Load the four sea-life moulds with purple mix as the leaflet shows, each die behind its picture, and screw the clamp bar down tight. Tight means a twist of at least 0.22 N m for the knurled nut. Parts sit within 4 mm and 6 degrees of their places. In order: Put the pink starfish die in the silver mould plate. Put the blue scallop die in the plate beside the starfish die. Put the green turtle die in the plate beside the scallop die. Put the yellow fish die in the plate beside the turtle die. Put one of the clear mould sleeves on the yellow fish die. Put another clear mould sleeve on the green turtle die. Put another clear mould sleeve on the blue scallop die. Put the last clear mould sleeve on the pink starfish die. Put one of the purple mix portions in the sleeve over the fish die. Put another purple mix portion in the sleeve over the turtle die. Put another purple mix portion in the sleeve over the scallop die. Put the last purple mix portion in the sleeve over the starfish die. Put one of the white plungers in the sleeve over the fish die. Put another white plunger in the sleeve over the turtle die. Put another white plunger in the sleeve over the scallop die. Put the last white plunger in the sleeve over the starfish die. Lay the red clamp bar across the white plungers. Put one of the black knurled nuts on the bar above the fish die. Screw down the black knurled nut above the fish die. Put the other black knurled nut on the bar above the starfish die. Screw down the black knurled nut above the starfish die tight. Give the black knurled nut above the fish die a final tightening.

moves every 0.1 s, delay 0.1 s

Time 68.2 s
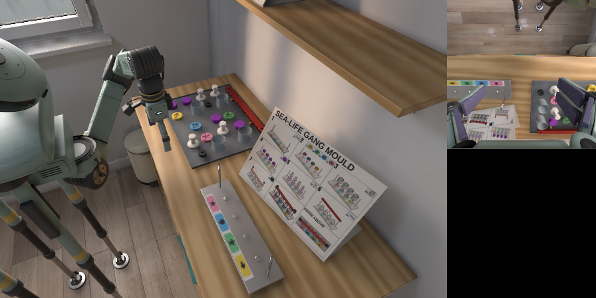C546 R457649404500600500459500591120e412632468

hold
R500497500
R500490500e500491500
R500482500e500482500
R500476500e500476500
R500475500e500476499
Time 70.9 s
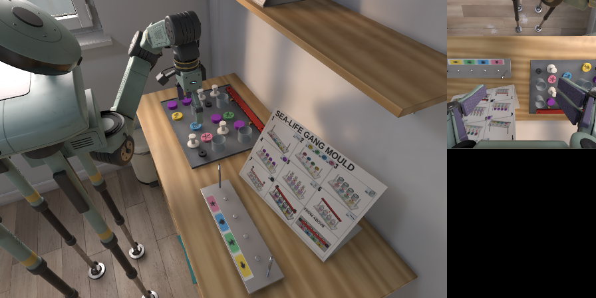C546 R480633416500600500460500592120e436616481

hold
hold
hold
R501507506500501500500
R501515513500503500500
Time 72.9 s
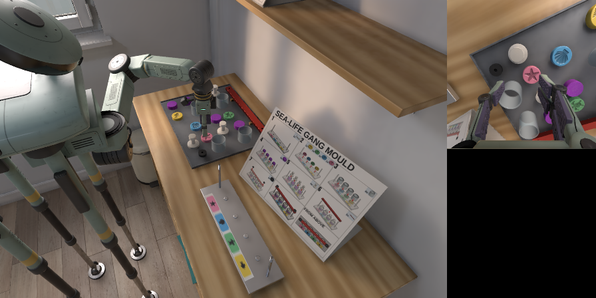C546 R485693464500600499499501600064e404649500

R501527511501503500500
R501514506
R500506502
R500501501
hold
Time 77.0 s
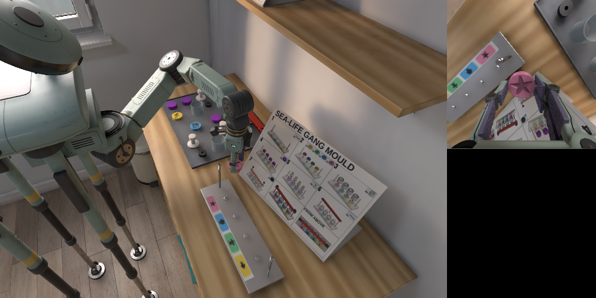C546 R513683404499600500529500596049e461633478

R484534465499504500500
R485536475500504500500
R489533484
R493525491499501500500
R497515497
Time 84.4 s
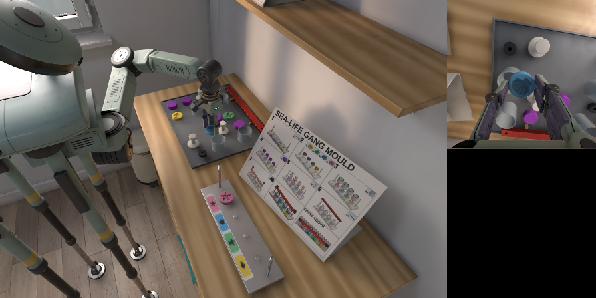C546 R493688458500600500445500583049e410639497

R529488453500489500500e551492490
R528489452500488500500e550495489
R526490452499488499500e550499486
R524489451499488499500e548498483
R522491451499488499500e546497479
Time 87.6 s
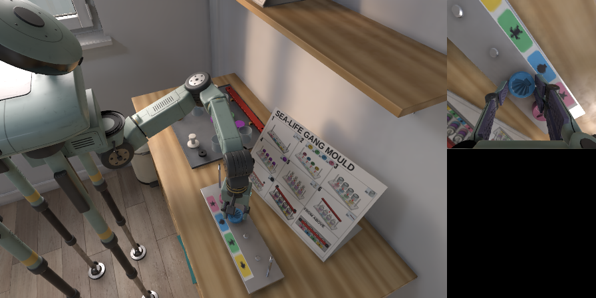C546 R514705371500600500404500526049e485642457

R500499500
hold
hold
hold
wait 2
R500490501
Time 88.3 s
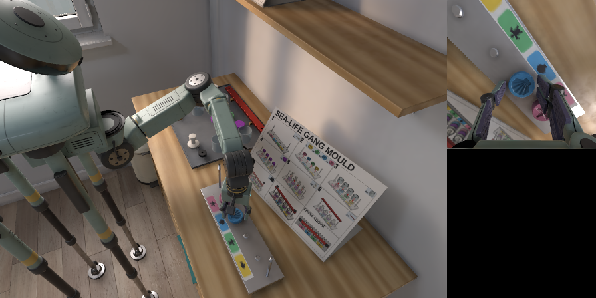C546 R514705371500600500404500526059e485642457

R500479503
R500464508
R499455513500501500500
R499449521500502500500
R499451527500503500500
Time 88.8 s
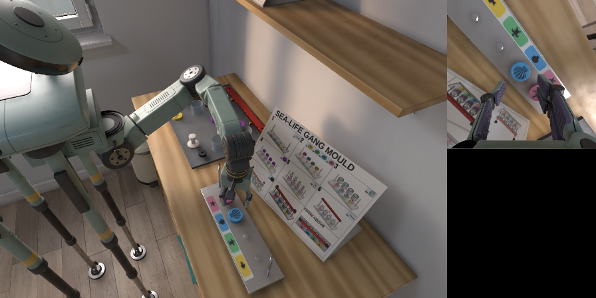C546 R513688375500600500404500527059e481636459

R499455534500504501500
R499461540500504501500
R499476546501505500500
R499490552501506500500
R499502557501506501500
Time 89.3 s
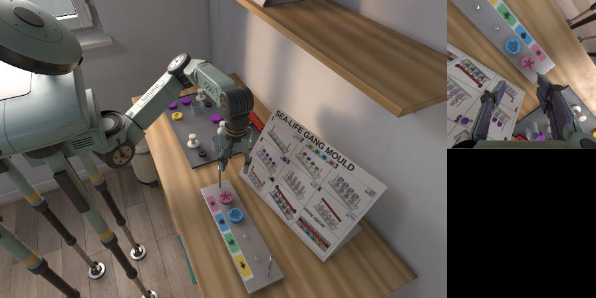C546 R513670395501600500406501535059e470631469

R499509557500505501504
R499513555500505500500e467513530
R498515555501506500503e463506527
R498515555501506500500e465509524
R498514555501506500500e466510521
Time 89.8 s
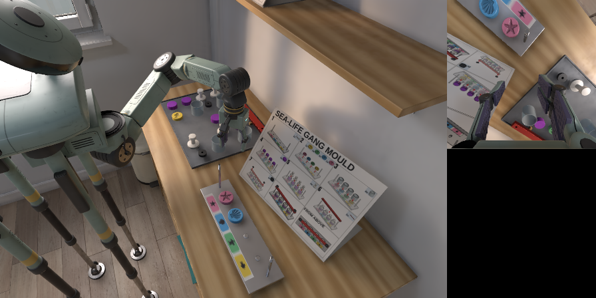C546 R512675425500600500410500545062e453638486

R499515555501505500500e467508517
R499514555501505500500e465499513
R499514554500505500505e468501511
R498514555500506500500
R498515555500506500500e474507509
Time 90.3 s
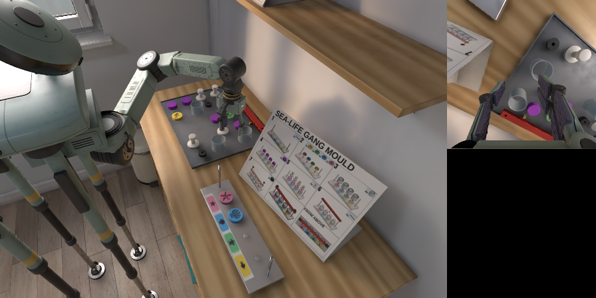C546 R511682453500600499415500553063e435642495

R499514555501506500500e476498505
R499514555501505500497e480503505
R498514556501505500500e483511506
R498516554501506500500e488512505
R499518554501506500500e490514505
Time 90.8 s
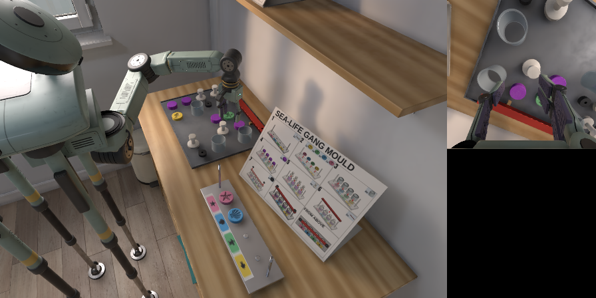C546 R510690482500600499421500562064e424646499

R499522549501505499500
R499526544501504500500
R500525534501503500500
R500520521501502500500
R500513511
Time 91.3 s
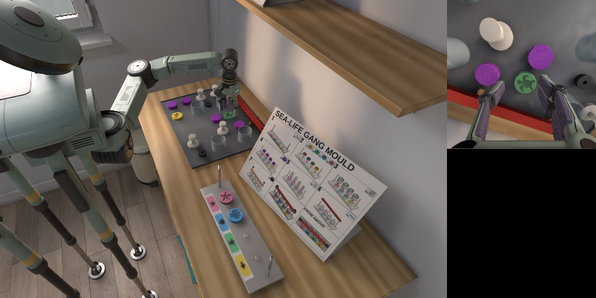C546 R510702505500600499426500568064e421654501

hold
R501501501500501499500
hold
R500500500500500500500
hold
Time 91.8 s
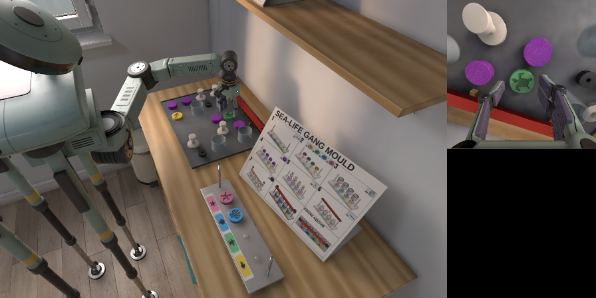C546 R510704507500600500427500569064e420656501

R500500499
R500504499
R500507499
R500509500
R500509500500500500480
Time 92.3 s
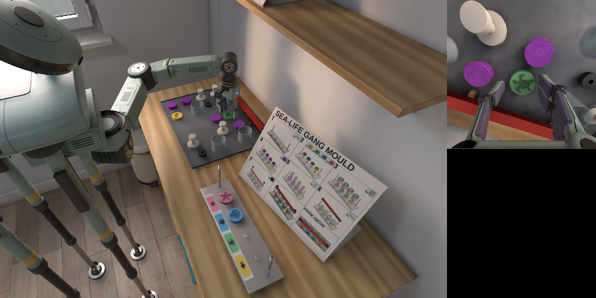C546 R510706506500600500427500569064e420656501

R500506500
hold
hold
hold
hold
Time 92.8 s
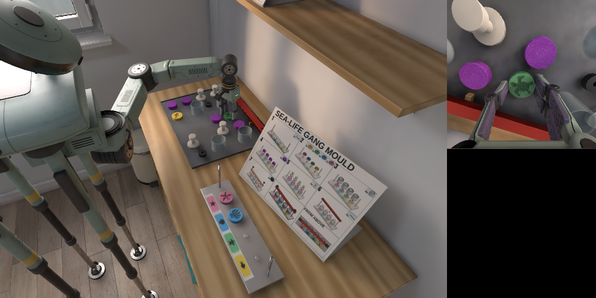C546 R510708506500600500427500568050e420657502

hold
R501500500500500500493
hold
R500501499500500500504
hold
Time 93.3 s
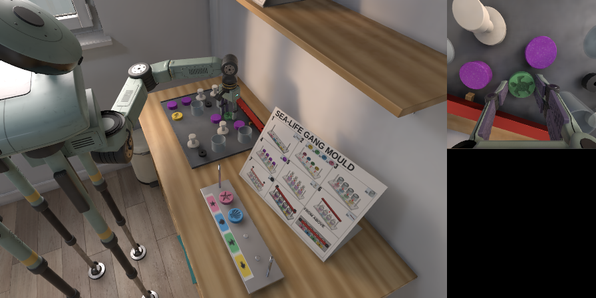C546 R510708506500600500427500568049e420657501

hold
R500491498
R500479495500499500500
R501465487500496500500
R502457478500494500500
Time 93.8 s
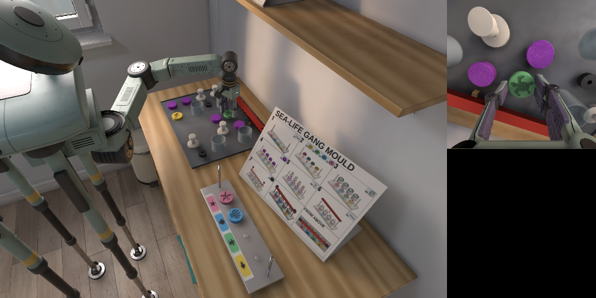C546 R510703505500600500426500568049e420655501

R503460465500491500500
R504468454500488500500
R504476448500487501500
R504480447499486501500
R504481445499486500500
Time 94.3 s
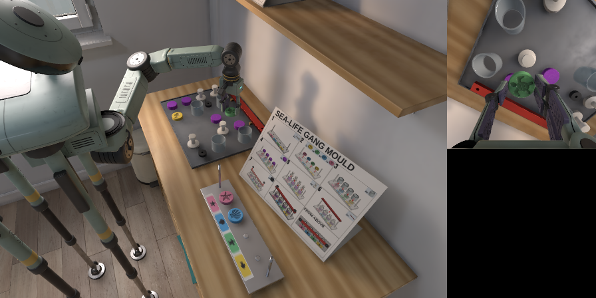C546 R512685484500600501415499552049e424644498

R504482445499485500500
R504482444499485500500
R504482446499486500500
R504482446499486500500
R504482446499486500500e524484484
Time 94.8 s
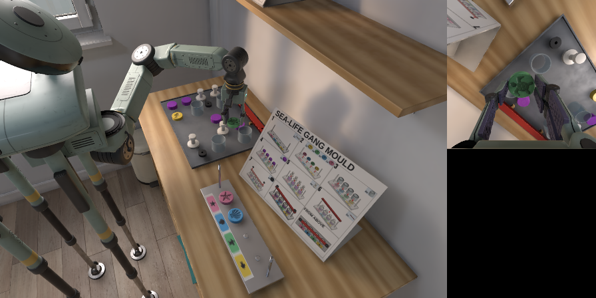C546 R514675455500600500404500528049e432634493

R504484445499486500500e528491485
R505486444500486500500e530490482
R505491444500485500500e534496482
R504497444499485500500e535499481
R504506445499485500500e537506482
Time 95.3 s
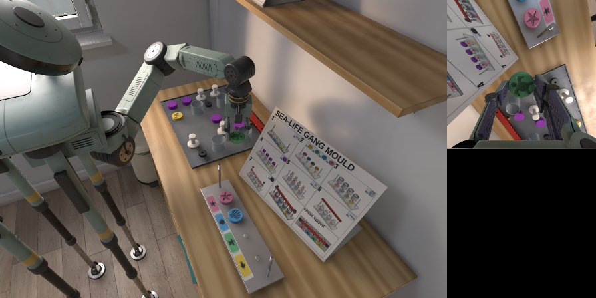C546 R516669425500600500400500502049e447627483

R504512445500486500500e537507480
R504517445500486500500e539513478
R504518446499486500500e535509475
R504519446499486499500e532505472
R504519446499486499500e534510469
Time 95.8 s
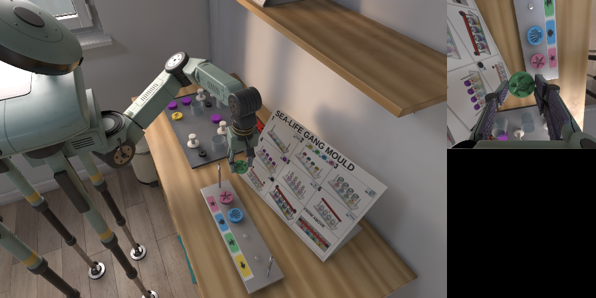C546 R518676396499600500403499476049e467631472

R504520446499486499500e534511466
R505520447499486500500e529505463
R504520447500485500500e526503461
R504522448500486499500e528516461
R504528454499488499500e525521466
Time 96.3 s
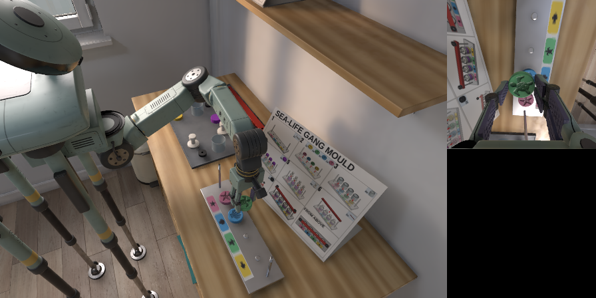C546 R520686368499600501413500451049e484634452

R504533462499490500500e519519471
R502532474499493500500
R502527485499496499500
R501516494499498499500
R501507499
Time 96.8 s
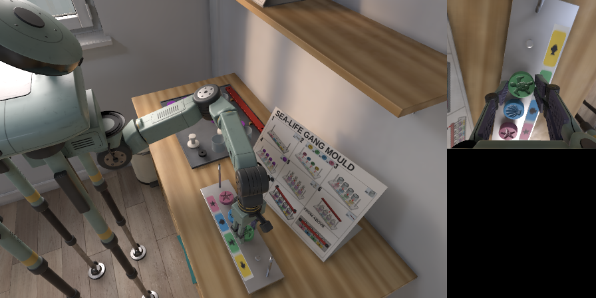C546 R521701353500600500420500440049e493643439

hold
R500501501
hold
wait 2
R500501501
R500502502
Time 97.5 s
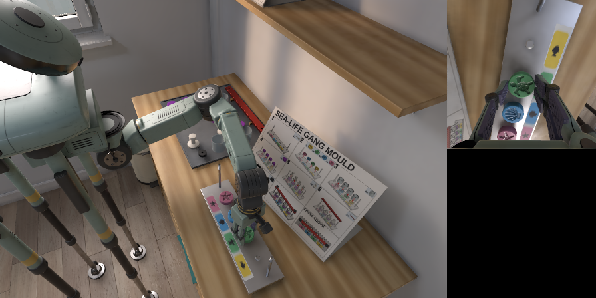C546 R521702353500600500420500440049e493644439

R500503501
R500503500
R500504500
R500504500
R500503500
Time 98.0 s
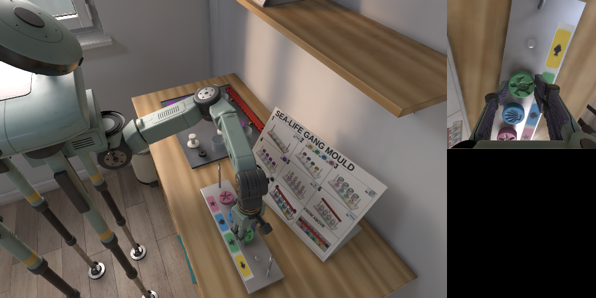C546 R521704353500600500420500440049e493644439

R500502500500500500515
R500500500500500500510
hold
hold
hold
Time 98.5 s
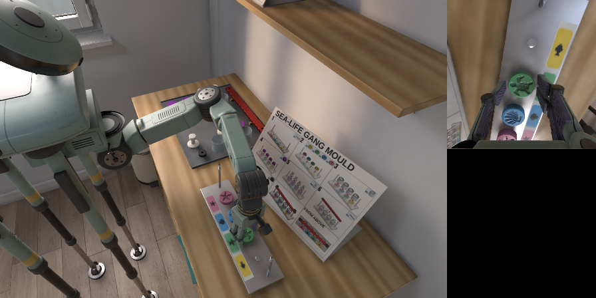C546 R521705353500600500420500440059e493645440

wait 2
R499490501
R498478503500499500500
R496463508500497500500
R493454514500495500500
R488455526500492500500
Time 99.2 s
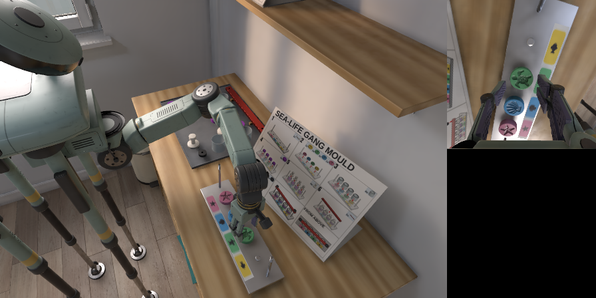C546 R521696355500600500421500439059e492641441

R483463537500489500500
R479471544500487501500
R477475548501486501500
R477479549501485501500
R477481550501485501500
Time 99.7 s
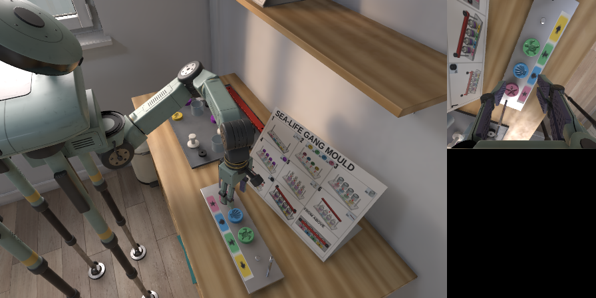C546 R512677374501600499435500424059e479630457

R476485552500484501500e462498541
R475490553500484501500
R475497552500484501500
R475502553501484501504
R475506553501484501500
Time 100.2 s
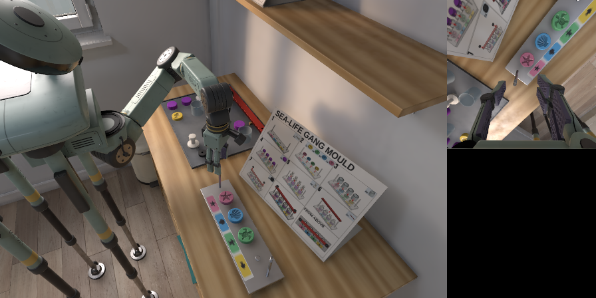C546 R499670400501600499458500409059e457629479

R475509553501484501500
R475511552500484501500
R476512551500485501500
R475513553500484501500
R476513551501485501500e437508511
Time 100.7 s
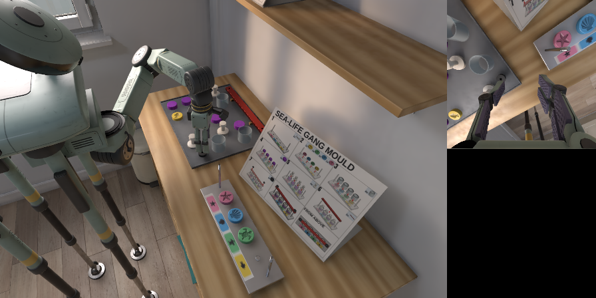C546 R486675428501600499486500401063e429637495

R476514552501484501500e434506506
R476513551501484501500e435502499
R476513551500485500500e437503494
R475513552500485500500e442508492
R475513551501485500500e450511491
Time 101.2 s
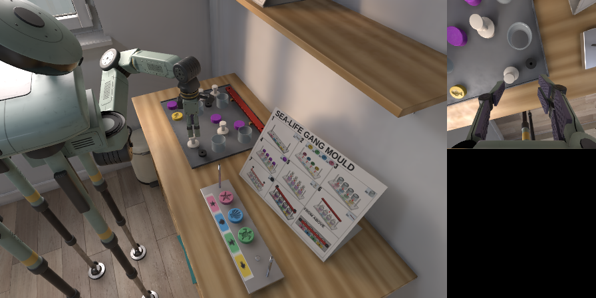C546 R473682454500600500514500401063e396641497

R476513551501484501500e452501485
R476513551501484501500e457498483
R476513552501484500500e464504485
R476515551501485500500e470512489
R477517550500485500500
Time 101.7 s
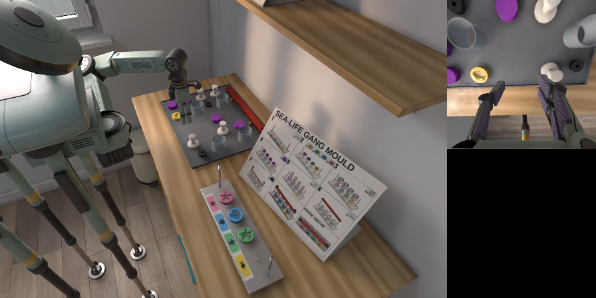C546 R460689481500600500541500409063e372644490

R478522547500486500500
R482527540501488500500
R487526530501491500500
R491523520501494500500
R496514510501497500500
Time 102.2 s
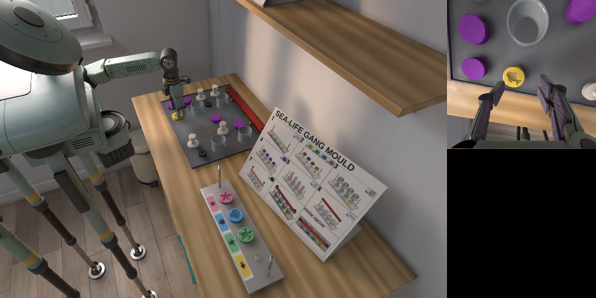C546 R450700503500600499561499421063e362652486

R499506504
hold
hold
hold
R501504500
R501509499
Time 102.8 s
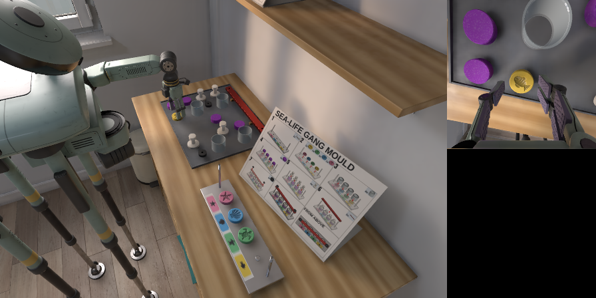C546 R448704506500600500563500422063e361654486

R501511499
R500509500500500500481
R500505501
R499502501
hold
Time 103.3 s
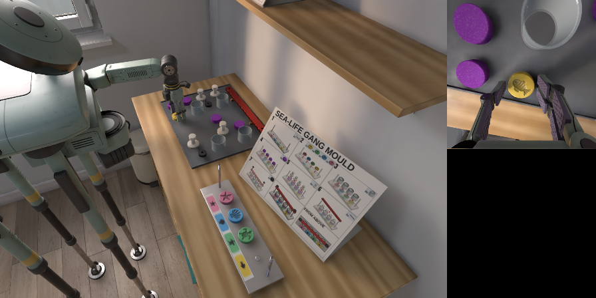C546 R449708506500600500563500422056e361656487

hold
hold
R501490498500500500493
R503479495500502500504
R507466487500506500500
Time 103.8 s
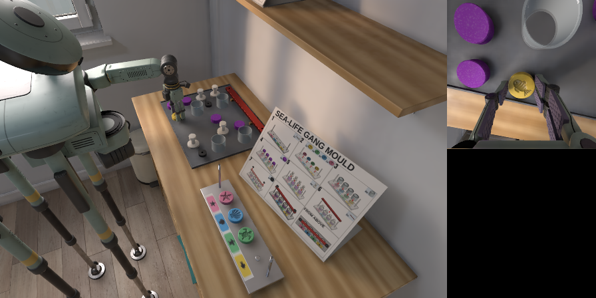C546 R449707506500600500563499422049e361655486

R511459476500511501500
R518463461500517501500
R524473450500522500500
R527481443500525500500
R527485442499526500500
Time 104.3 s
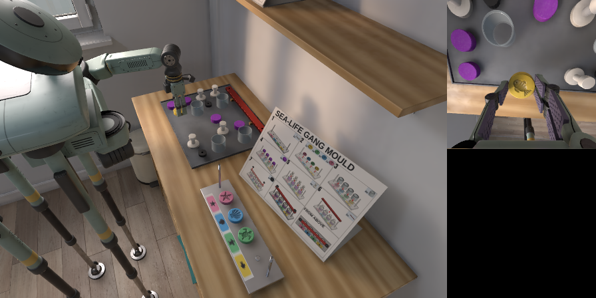C546 R456689491500600501543501410049e367646488

R527486442499526500500
R528486442499526500500
R528486441499526500500
R528486440499526500500
R527487442499525500500
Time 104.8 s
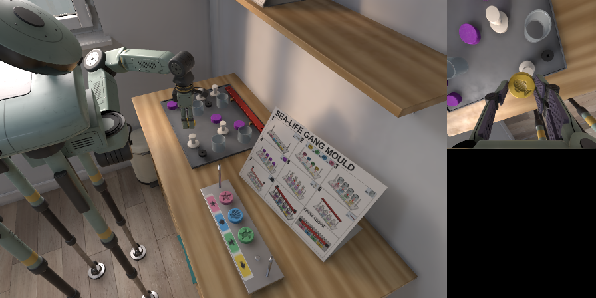C546 R470681460500600501497501400049e389638494

R527487443499525500500
R528486442499526500500
R528485441499526500500
R528486441499526500500e575499488
R528487441499526499500e578505482
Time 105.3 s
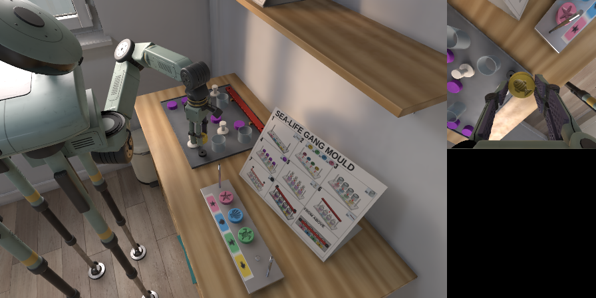C546 R484674430499600501453501412049e421628492

R529490441499526499500
R528492442499525500500
R528496441499526500500
R528502441499526499500
R528509442499526499500
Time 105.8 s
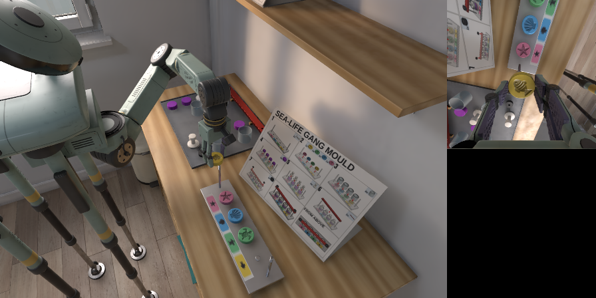C546 R499669400499600500418499443049e457627477

R528514442499526499500
R527519444499525499500
R527522445499524499500
R527523444499524499500
R527524444499524499500
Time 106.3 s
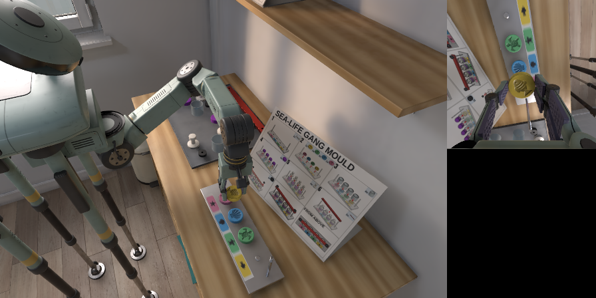C546 R513677370499600500401499485049e482631453

R527525444499525498500
R526527447500524498500
R523533455500520499500
R519538464499516499500
R513536477499511499500
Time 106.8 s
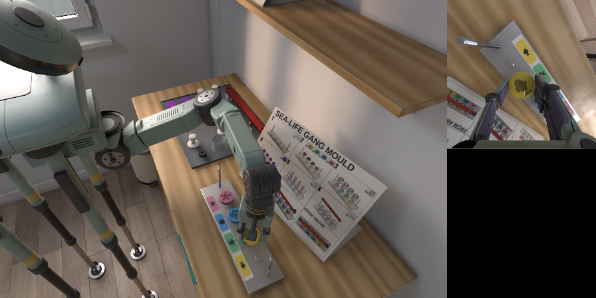C546 R526690342499600501404499527049e495641426

R507529488499506499500
R503517496
R502508500
R501502501
hold
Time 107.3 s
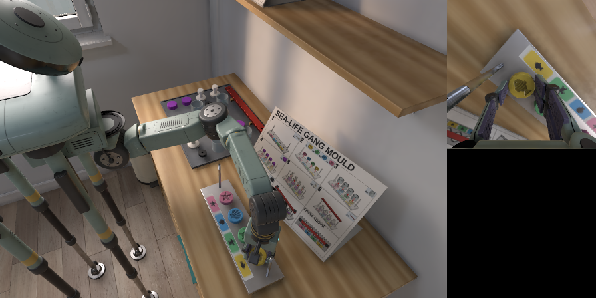C546 R529702335500600500407500537049e498648420

hold
R500500500500501500500
R501501500500502500500
R501503500500502500500
R500504500
R500504500
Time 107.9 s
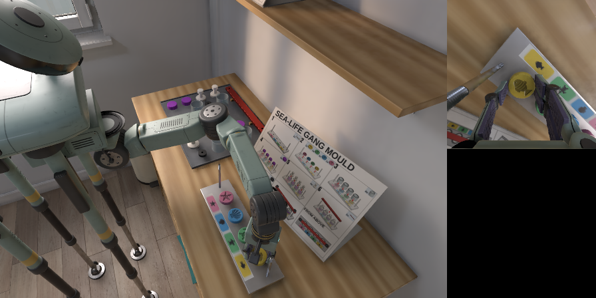C546 R530703335500600500408500539049e498648420

R500504500
R500503500
R500502500
R500501500500500500514
R500500500500500500510
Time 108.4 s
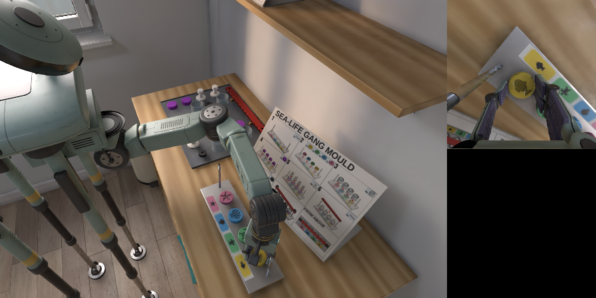C546 R529705335500600500408500539049e498649420

hold
hold
hold
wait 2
R500490501
R501479504
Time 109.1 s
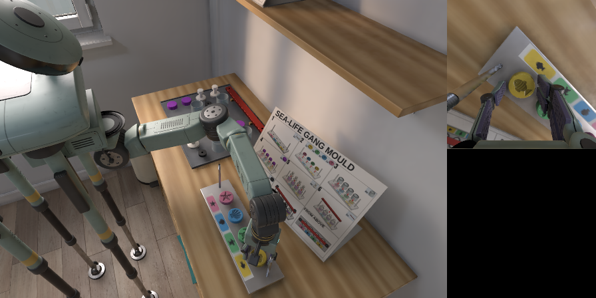C546 R529705335500600500408500539059e498649420

R503466512
R504461522
R504467537
R502480549
R499489554
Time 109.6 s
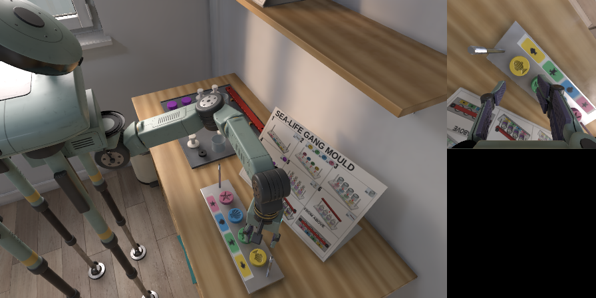C546 R531689345500600500408500539059e495641427

R496493557501500500504
R493495556
R490496556500500501505
R488496555500500501500
R487496555500500501504
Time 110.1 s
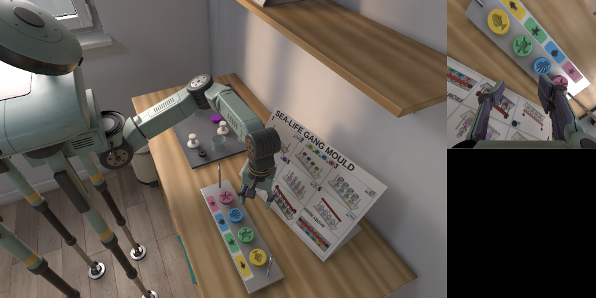C546 R528685374501600499408501539064e486640453

R485496554
R483496555501500501504
R482496554
R482497554
R481498553e457496533
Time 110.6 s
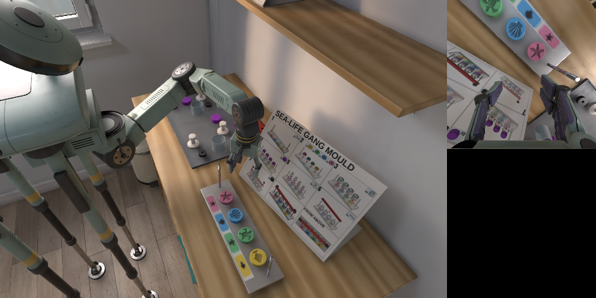C546 R520683402500600499408501539071e470642475

R480499552e454494530
R479500553
R479502552500500500504e455508526
R479506552e449499521
R478510552e448499518
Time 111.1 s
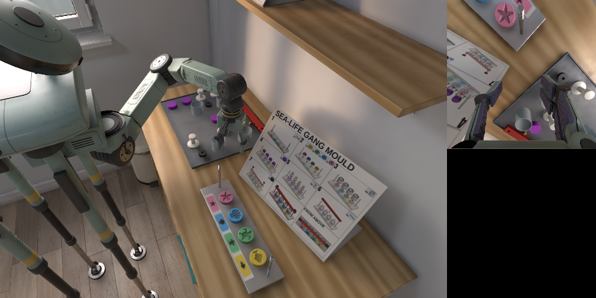C546 R509682430501600499408501539073e446643491

R480517546
R482524541
R486525531
R491520520
R495513510501500501503
